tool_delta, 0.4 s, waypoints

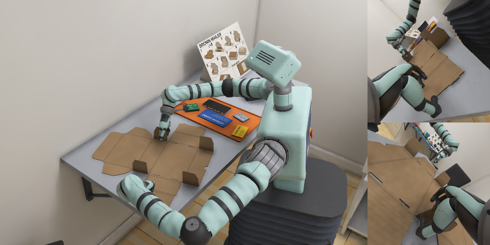R -82 1072 1355, -3 99 -10, -35 -10 -93, 30, tips 13 10 91, 13 69 91, 5 37 63. L -127 1072 988, 3 99 10, -30 10 -95, 30, tips 13 -10 91, 13 -68 91, 5 -36 62. Base. Camera 1098, 0 59 81, 100 0 0

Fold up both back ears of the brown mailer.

R500513513500499500500t500500500i500500500m500500499 L500500500500500500501i500500500m500500500 B500500500
